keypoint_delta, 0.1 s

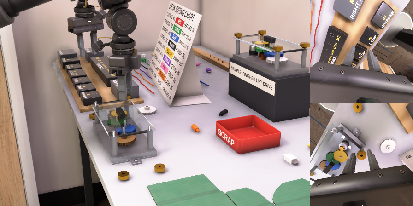R -96 379 1109, 0 100 0, 27 0 96, 32. L -240 318 1390, 0 100 0, -81 0 -59, 35. Base. Camera 1272, -1 35 94, 100 3 0

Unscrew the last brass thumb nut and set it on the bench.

R500500500478500513521500488 L500500500 B500500500
